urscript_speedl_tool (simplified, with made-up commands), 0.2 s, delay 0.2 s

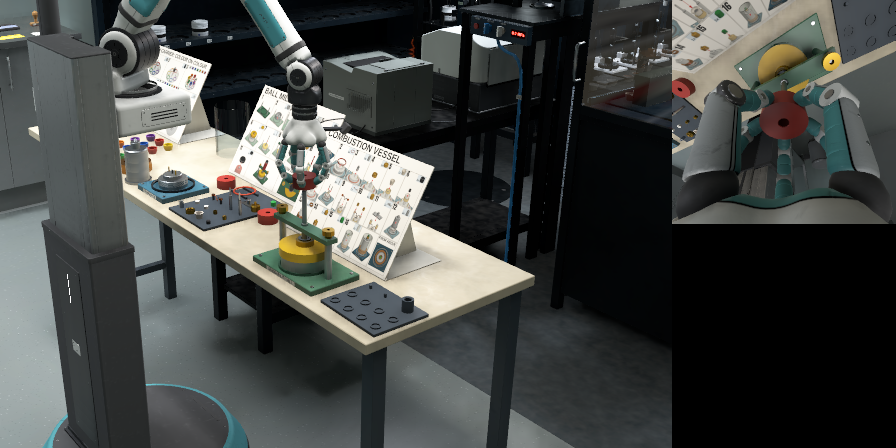R -71 757 2042, -1 100 0, -70 -1 -72, 50, tips 0 -32 145, 30 -10 145, 19 27 145, -20 27 145, -32 -9 145. Base. Camera 1855, 0 40 92, 100 -1 0

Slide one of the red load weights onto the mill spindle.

speedl(in_tool([0.001, 0.002, 0.021, 0.00, 0.00, 0.00]), a=5)
rq_move(198)
set_thumb([0.000, 0.000, 0.000])
set_index([0.000, 0.000, 0.000])
set_middle([0.000, 0.000, 0.000])
set_ring([0.000, 0.000, 0.000])
set_little([0.000, 0.000, 0.000])
set_base([0.000, 0.000, 0.00])
